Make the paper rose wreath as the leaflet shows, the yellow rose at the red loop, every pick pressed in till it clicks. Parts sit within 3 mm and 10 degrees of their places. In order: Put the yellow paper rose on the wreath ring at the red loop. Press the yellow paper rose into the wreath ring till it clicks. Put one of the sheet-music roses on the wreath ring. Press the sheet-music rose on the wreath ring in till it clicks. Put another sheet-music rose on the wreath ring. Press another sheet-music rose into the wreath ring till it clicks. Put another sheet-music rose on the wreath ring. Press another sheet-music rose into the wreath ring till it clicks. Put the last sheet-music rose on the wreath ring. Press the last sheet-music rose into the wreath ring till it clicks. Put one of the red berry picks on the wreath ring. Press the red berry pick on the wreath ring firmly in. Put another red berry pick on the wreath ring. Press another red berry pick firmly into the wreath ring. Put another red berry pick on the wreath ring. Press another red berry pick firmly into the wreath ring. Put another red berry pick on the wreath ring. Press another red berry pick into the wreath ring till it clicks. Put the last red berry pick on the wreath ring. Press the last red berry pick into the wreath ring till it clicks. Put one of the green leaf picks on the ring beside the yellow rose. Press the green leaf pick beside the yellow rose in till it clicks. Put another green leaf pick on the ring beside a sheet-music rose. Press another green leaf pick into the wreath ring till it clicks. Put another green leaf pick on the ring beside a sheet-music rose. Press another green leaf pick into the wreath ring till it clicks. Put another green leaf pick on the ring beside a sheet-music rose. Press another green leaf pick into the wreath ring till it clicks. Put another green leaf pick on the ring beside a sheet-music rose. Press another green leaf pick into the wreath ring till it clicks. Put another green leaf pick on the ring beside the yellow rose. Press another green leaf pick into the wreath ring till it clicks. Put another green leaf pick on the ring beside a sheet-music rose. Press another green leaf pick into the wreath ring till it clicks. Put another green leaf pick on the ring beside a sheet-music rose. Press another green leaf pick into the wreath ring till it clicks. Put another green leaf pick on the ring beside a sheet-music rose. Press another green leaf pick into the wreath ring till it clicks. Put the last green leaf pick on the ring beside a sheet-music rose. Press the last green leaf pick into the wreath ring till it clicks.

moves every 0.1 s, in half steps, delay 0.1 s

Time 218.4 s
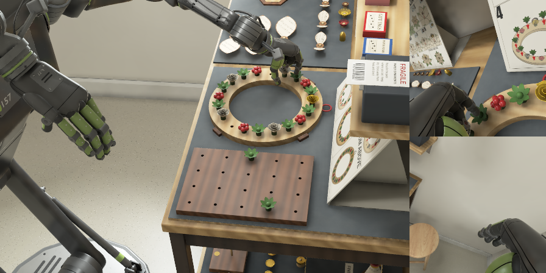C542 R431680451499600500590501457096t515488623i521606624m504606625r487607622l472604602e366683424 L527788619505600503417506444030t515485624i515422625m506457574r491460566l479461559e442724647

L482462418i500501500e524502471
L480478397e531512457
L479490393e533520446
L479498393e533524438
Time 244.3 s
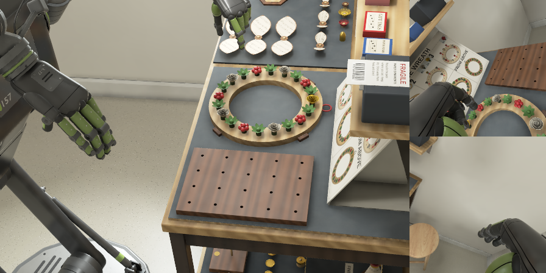C542 R431680451499600500590501457096t515488623i521606624m504606625r487607622l472604602e366683424 L491744604503600495441506581049t515497624i515409626m506456574r490460566l479461559e415695669

hold
hold
hold
hold
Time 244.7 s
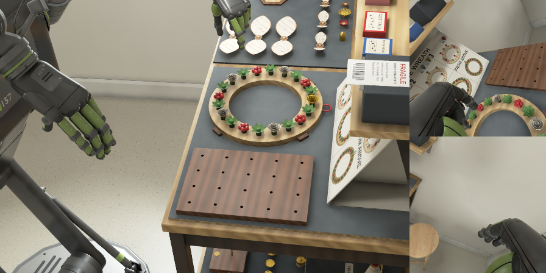C542 R431680451499600500590501457096t515488623i521606624m504606625r487607622l472604602e366683424 L491744604503600495441506581049t515497624i515409626m506456574r490460566l479461559e415695669

done
